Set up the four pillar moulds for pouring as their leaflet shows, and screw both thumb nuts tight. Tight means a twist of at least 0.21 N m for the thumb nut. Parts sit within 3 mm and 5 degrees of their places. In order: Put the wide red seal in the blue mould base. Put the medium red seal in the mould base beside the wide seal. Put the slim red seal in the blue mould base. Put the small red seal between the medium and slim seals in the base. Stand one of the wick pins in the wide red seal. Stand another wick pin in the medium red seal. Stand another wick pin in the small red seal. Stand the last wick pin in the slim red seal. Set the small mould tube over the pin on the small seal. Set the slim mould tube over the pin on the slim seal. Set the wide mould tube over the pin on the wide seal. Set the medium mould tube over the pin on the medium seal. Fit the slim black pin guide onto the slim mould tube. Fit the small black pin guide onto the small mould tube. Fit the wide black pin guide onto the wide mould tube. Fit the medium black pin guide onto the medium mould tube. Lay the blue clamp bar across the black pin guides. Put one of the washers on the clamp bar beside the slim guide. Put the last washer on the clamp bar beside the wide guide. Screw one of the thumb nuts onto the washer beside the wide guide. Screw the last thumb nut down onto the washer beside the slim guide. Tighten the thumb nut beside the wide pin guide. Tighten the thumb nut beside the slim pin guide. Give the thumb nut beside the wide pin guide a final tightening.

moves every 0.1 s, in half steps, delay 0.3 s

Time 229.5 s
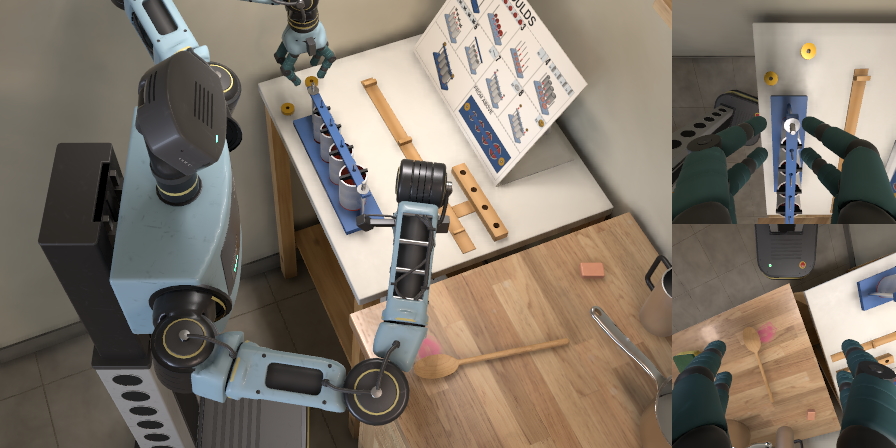C558 R530821433500600500500500600112t519434631i519566631m481566631r481434631e512795364 L482844559501600499593499536034t519525630i519475630m481475630r481526630e408777552

L489626504e527516526
L494616499e533522529
L496598497
L496570497
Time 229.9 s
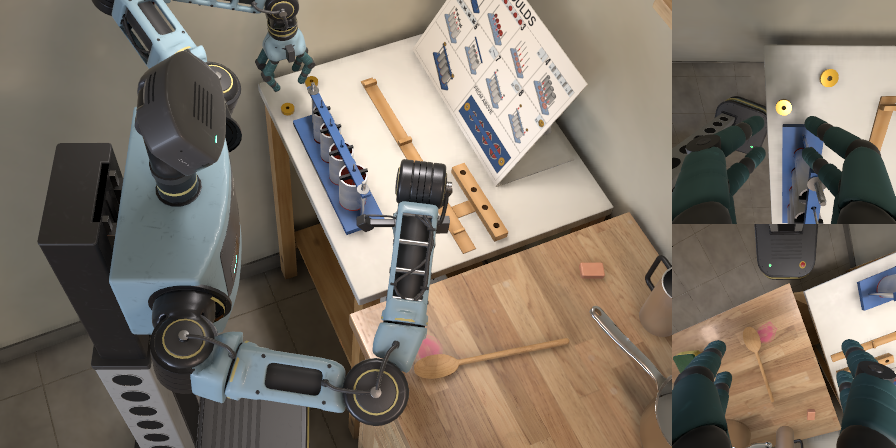C558 R530821433500600500500500600112t519434631i519566631m481566631r481434631e512795364 L473860565500600499593500537039t519528631i519473631m481472631r481528631e403777548

L497540495
hold
hold
L498500498
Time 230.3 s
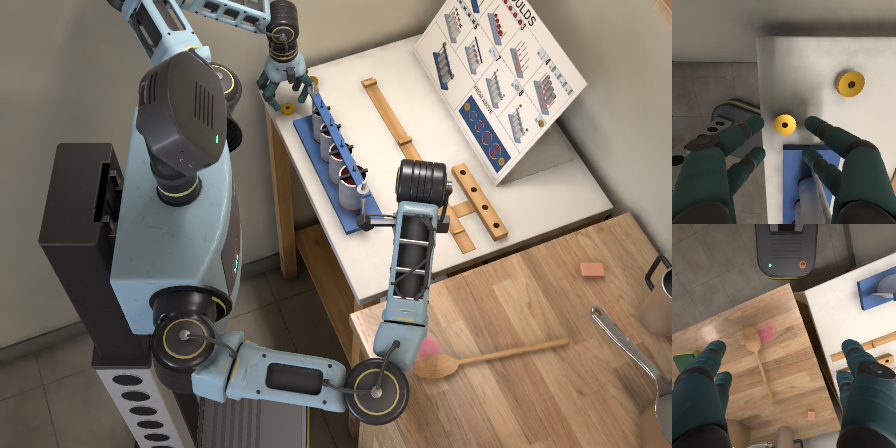C558 R530821433500600500500500600112t519434631i519566631m481566631r481434631e512796364 L473875566500600499593500537039t519528631i519472631m481472631r481528631e408780552

hold
hold
L500510500t500495500i500505500m500505500r500495500
L500522498
L500530498t500495500i500505500m500505500
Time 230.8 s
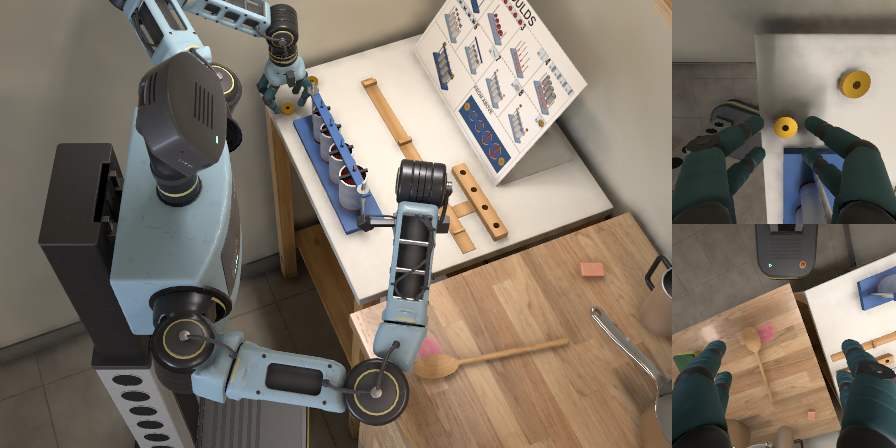C558 R530821433500600500500500600112t519434631i519566631m481566631r481434631e512796364 L473876565500600500593500537039t519528631i519472631m481472631r481528631e409780553

L500532498t500495500i500505500m500505500r500496500
L500530500t500498500i500502500m500502500r500498500
L498526498t500494498i500509498m500509498r500492498
L498518498t500498500i500502500m500502500r500497500
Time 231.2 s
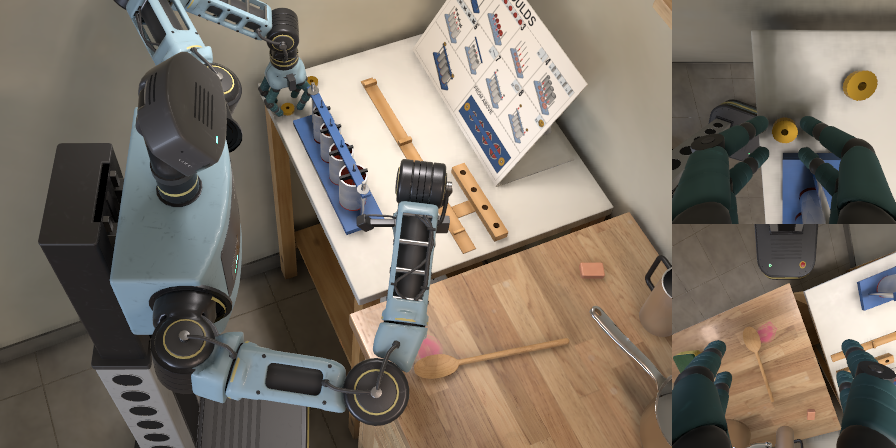C558 R530821433500600500500500600112t519434631i519566631m481566631r481434631e512796364 L473880565500600500593500537030t519523631i519477631m481477631r481523631e410781554

Lt500494499i500508498m500508498r500493499
Lt500501501i500499501m500499501r500502501
Li500498501r500501501
hold
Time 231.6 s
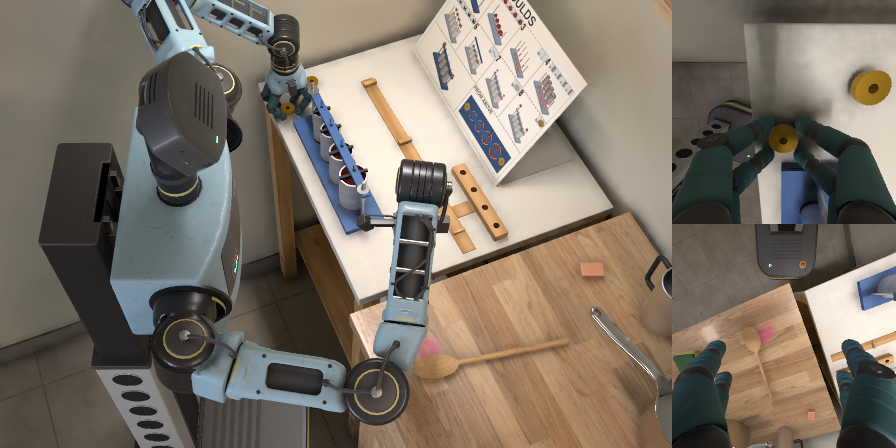C558 R530821433500600500500500600112t519434631i519566631m481566631r481434631e512796364 L473884566500600500593500537020t519518630i519482630m481482630r481518630e413782556

Lt500501500
hold
hold
L498496498
hold
